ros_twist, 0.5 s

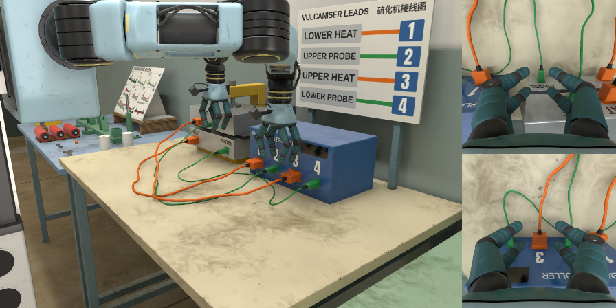R 516 -206 115, -3 0 -100, -1 100 0, 48, tips 19 -32 131, 19 32 131, -19 33 131, -19 -32 131. L 529 99 146, 0 7 -100, 0 100 7, 28, tips 19 22 131, 19 -22 131, -19 -22 131, -19 22 131. Base. Camera -110 -878 375, 56 78 -27, 81 -59 -1

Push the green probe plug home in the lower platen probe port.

right_twist: {linear: {x: 0.000, y: 0.000, z: 0.000}, angular: {x: 0.00, y: 0.00, z: 0.00}}
right_gripper: {position: 0.049}
right_thumb: {thumb_x: 0.000, thumb_y: 0.000, thumb_z: 0.000}
right_index: {index_x: 0.000, index_y: 0.000, index_z: 0.000}
right_middle: {middle_x: 0.000, middle_y: 0.000, middle_z: 0.000}
right_ring: {ring_x: 0.000, ring_y: 0.000, ring_z: 0.000}
left_twist: {linear: {x: 0.014, y: -0.004, z: -0.084}, angular: {x: 0.00, y: 0.00, z: 0.00}}
left_gripper: {position: 0.029}
left_thumb: {thumb_x: 0.000, thumb_y: 0.000, thumb_z: 0.000}
left_index: {index_x: 0.000, index_y: 0.000, index_z: 0.000}
left_middle: {middle_x: 0.000, middle_y: 0.000, middle_z: 0.000}
left_ring: {ring_x: 0.000, ring_y: 0.000, ring_z: 0.000}
cmd_vel: {linear: {x: 0.000, y: 0.000}, angular: {z: 0.000}}
